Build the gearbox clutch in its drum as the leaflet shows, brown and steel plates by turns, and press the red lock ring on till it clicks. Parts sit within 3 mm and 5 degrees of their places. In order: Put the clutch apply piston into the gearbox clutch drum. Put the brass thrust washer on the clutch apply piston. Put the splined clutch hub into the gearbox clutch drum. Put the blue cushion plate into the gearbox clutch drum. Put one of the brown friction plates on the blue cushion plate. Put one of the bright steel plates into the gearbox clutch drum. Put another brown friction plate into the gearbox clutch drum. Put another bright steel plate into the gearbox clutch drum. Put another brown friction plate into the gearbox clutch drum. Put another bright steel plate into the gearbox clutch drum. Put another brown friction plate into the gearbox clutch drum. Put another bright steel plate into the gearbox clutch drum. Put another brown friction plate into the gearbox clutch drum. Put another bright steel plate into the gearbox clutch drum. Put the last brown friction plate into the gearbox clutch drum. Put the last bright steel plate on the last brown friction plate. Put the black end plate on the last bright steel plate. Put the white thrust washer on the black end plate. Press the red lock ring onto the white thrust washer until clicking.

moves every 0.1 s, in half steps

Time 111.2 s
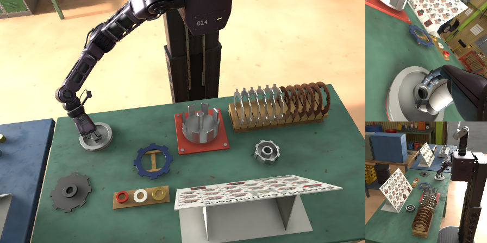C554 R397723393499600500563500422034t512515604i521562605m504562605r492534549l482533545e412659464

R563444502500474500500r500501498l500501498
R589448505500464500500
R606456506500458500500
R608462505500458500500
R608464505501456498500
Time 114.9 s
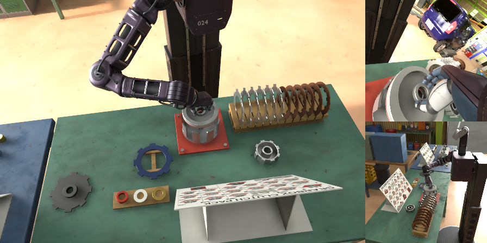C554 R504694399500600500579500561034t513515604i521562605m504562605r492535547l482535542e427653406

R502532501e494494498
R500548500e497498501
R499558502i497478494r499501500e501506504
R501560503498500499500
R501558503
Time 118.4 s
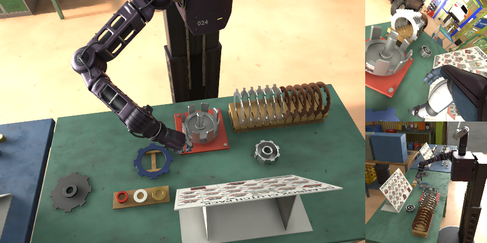C554 R483698360500600501600500491057t512504605i520574606m505574605r492534555l482532550e417641408

R461512428498540499500
R462512426497540501500
R461512428497542501500
R461512428499542502500
R461512428499542502500
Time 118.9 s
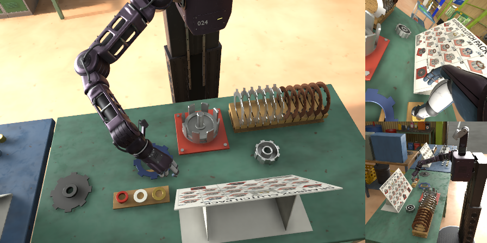C554 R472702342500600500590501457057t512504605i520574606m505574605r492534555l482532550e419643406

R464520431500538500500
R469532441498534499500
R480546459497524501500
R490558480
R499550496499504502500
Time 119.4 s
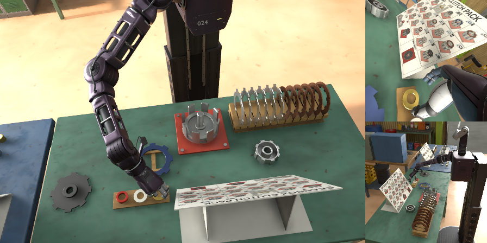C554 R466712331500600500580500440057t512504605i520574606m505574605r492534555l482532550e425648403

R503528503
hold
hold
hold
R499510502
R499524502
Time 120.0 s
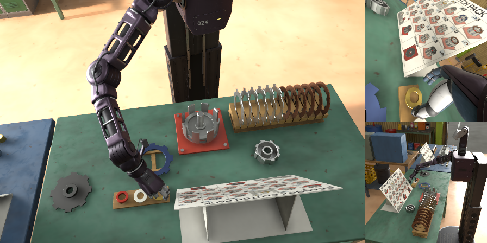C554 R466715331499600500579501439057t512504605i520574606m505574605r492534555l482532550e427650403

R501536503
R501540503
R501534503
R501524503
hold
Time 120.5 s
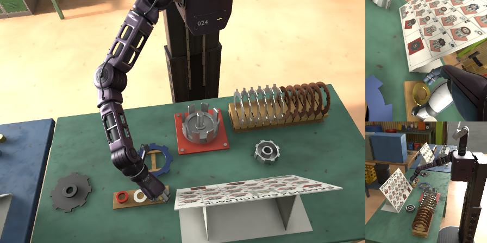C554 R466723331499600500579501439057t512504605i520574606m505574605r492534555l482532550e431654403

hold
hold
Rt500511500i499490500m500488500
hold
Rt500511500i500490500
Rt500500499i500501500m500500499
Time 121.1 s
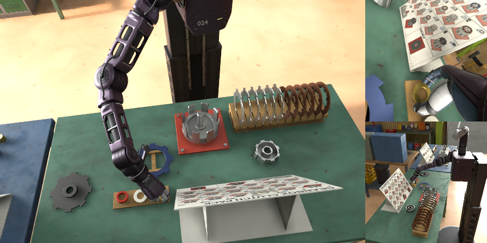C554 R466723331499600500579501439043t512510605i520566606m505566606r492534555l482532550e431654403

Rt500505499i500500499m500498499r500500499l500500499
Rt501510499i499498499m500496499r500500497l501500498
hold
Rt501511499i500494500m500493499l501501498
Rm500492499r500500498l501500498
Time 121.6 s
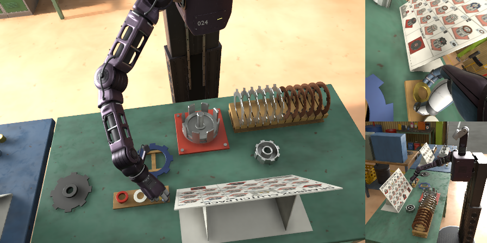C554 R466723331499600500579501439043t513512604i520567605m505567605r492534553l483533548e431654403

Rt500510499r500500498
Rr500500498l500500498
R502496501
R502476501t500511499i499495499r500500498l500500498
R501452503
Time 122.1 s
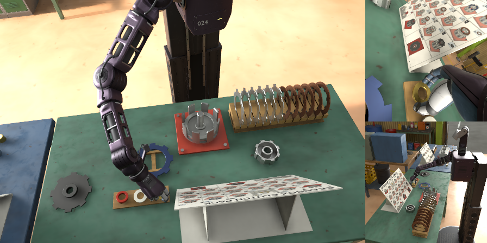C554 R466721331499600500579501439042t513511605i520566606m505566606r492534550l482533545e431654403

R503422505498498499500
R508408513500494500500r500501498l500501499
R520424534500482500500
R533450558500470500500
R541472573500460500500
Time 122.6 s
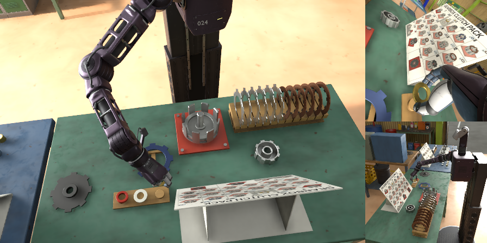C554 R470704338499600499587500451042t513511605i520566605m505566606r492535548l482534543e422646405

R541480577503458499500
R543482580503458499500
R543482578502458501500
R545482579500456500500
R545482581502456501500e490488503
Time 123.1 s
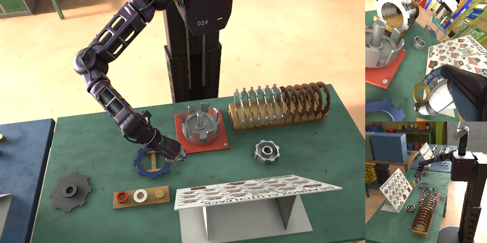C554 R481700357499600499599501485042t513511605i520566605m505566606r492535548l482534543e417643409

R545482581503456499500
R543482578503458499500
R545482579501456498500
R546482577500458500500
R545482579502458501500
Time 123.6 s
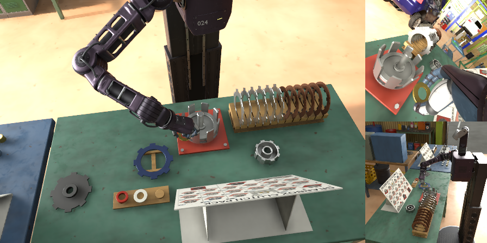C554 R491696376499600499598501520042t513511605i520566605m505566606r492535548l482534543e417642408

R543482578502458501500
R543482578502456501500
R544484576502458501500
R544488576502458501500
R540498570501462498500e530514481
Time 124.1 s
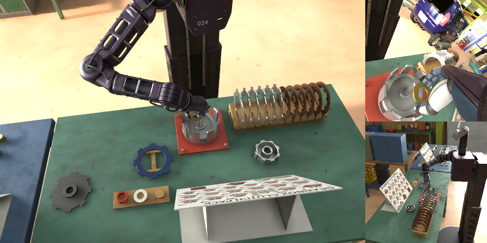C554 R501692395499600499584501554042t513511605i520566605m505566606r492535548l482534543e422646405

R528514548501474498500e520504484
R514528526502486501500e511504491
R505522510
hold
R502502501
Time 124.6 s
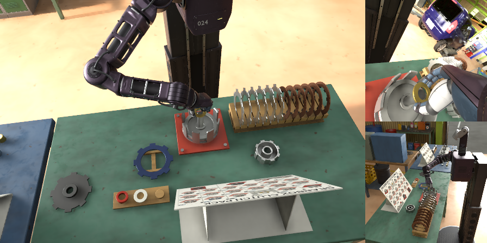C554 R504696400499600500579501561042t513511605i520566605m505566606r492535548l482534543e425648403

hold
hold
hold
R502498501497500497500
R504500501494500494500
R504504501494500494500
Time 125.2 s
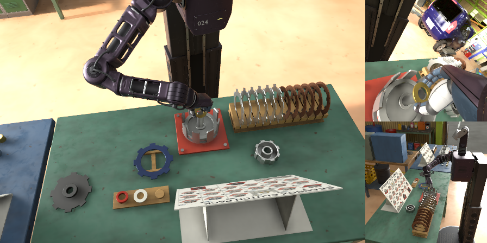C554 R504696400502600498579500561042t513511605i520566605m505566606r492535548l482534543e425648404

R502510501496500494500
R502518501497500497500
R502528501
R502542501
R502556501
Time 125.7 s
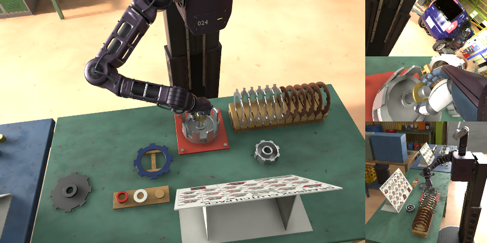C554 R504703399504600496579500561042t513511605i520566605m505566606r492535548l482534543e424650405

R501560503
R501556503
R501540503
R502524501
R502510501
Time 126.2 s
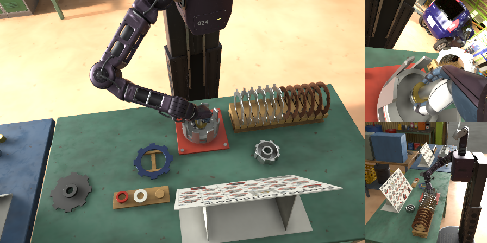C554 R504714399504600496579500561042t513511605i520566605m505566606r492535548l482534543e426654407

hold
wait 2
Rt500506500i500498500m500497499
Rt501500500i500499500m500499500
R502498501t500498500i500502500m500502500
Rt500496500i500504500m500504500
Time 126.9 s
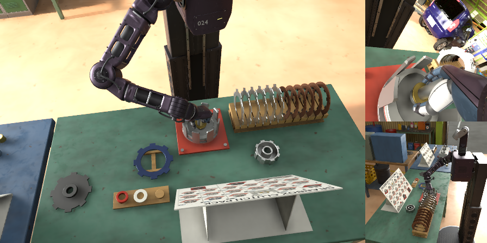C554 R504714399504600496579500561045t513509605i520566605m505566606r492535548l482534543e427655407

Rt500496500i500506500m500507500r500500502l500500501
Rt500497500r500499503l500498502
Rt500499500m500503500l500499504
R502488501r500499505
R501466503t500501500
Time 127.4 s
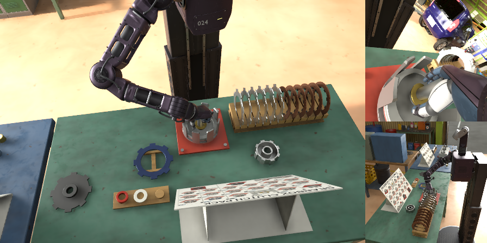C554 R504713399504600496579500561054t513506605i520572605m505573606r492534551l482533547e426654407

R502436501l500500501
R504410499r500500502l500500501
R524410491500506500500t500504500i500495500m500495500l500500502
R556438479502514501500
R586470466504520501500t500504500i500495500m500495500
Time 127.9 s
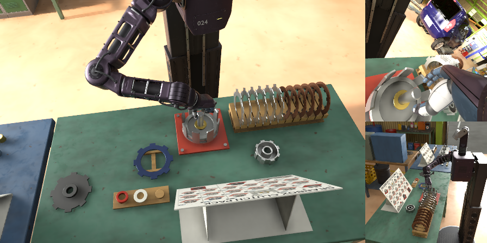C554 R508696398503600496581500558047t513509605i520569605m505569606r492533555l482533549e427650403

R604490455504524501500t500501500i500499500m500499499
R611500453501526503500t500506500i499497500m500497499r500500499
R613506452501528503500t500502500i500499500m500499500r499500500
R611514453502528501500t500504500i500497500m500497500
R611522453500526500500t500499500i500501500m500501500r500500501
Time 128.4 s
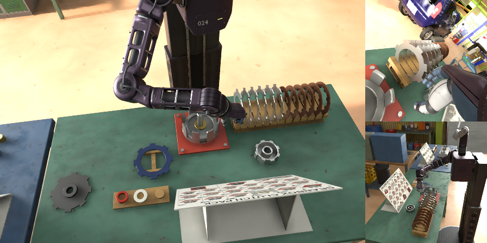C554 R534696386501600498592500539040t513513605i520566605m505566605r491533555l482533550e451657393

R608530454500526500500m500501500
R608536456500526500500
R603540457500526500500
R601542458500526500500
R579544467500520500500
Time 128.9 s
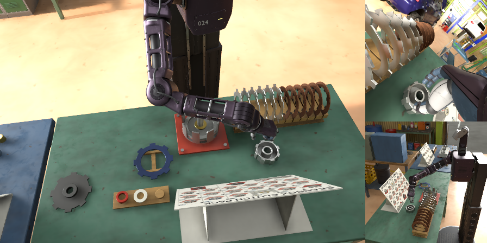C554 R560704374500600500598500518042t513512605i520567605m505567605r492533556l482533550e477660392

R544546481
R517538493498504499500
hold
R499506502
hold
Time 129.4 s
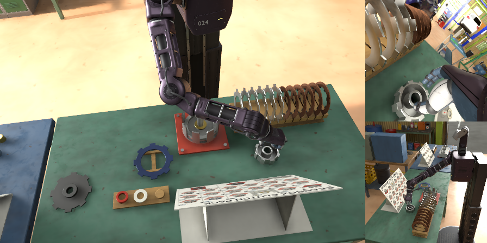C554 R566711372500600501599500514042t513512605i520567605m505567605r492533556l482533550e484661394

hold
R500514500
R501526498
R501538498
R502538501
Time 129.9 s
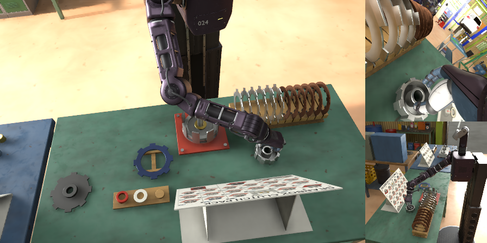C554 R566716371500600500599500514042t513512605i520567605m505567605r492533556l482533550e485662395

R501532503
R501524503
hold
hold
hold
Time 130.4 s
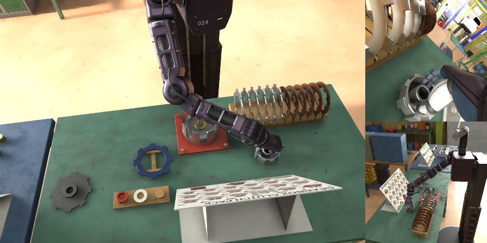C554 R566721371500600500599500514041t513512605i520567605m505566605r492533556l482533550e486664397

R501504503499500502500t500506500i500494500m500495501
Rt500503500i500498500m500499500
Rt500514498i500494499m500494499r500501498l501500499
R499504502t502525493i499489497m500488496r500500497l501500498
Rt503533488i499485496m500484495
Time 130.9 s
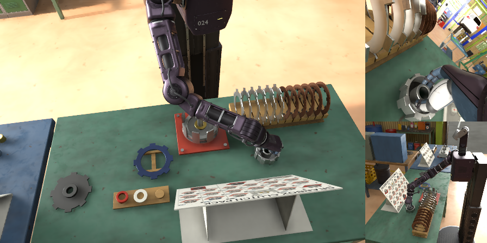C554 R566721371500600500599500513031t513518604i520562605m505562604r492534554l482533548e486664397

Rt503530489r500500498l501500498
Rt503531488i498484496m499484495r500500498l500500498
Rt502530489r500500498
Rr500500498l500500498
hold
R502490501t503531488r500500498l500501498
R502472501
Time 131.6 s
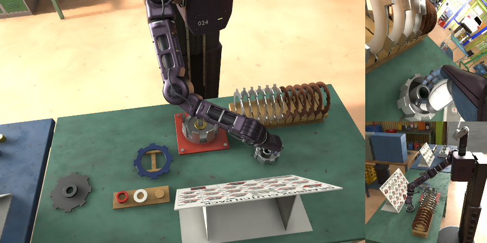C554 R566720371499600500599501514030t513518604i520561605m504562605r492533550l482533544e486664397

R502440501e482478477
R504404501r500501498l500501499
R501380504
R501374504
R501378503
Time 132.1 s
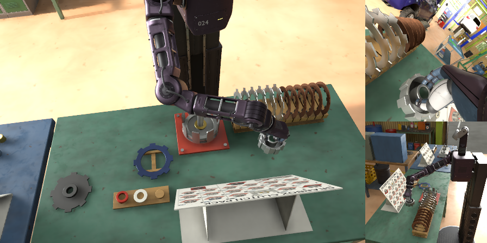C554 R566697371499600500599501514030t513519604i520561605m504562605r492534548l482534543e482657390

R504380501r499501499l500501499
R504392501e500450470
R501414503e497448472
R501444504e494458479
Re498476489
